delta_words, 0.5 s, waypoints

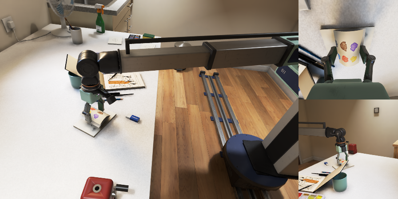R -176 520 517, -1 100 0, -47 -1 -88, 64. Camera 564, 6 63 77, 100 -9 0

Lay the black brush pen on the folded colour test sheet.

R down 23 open 6
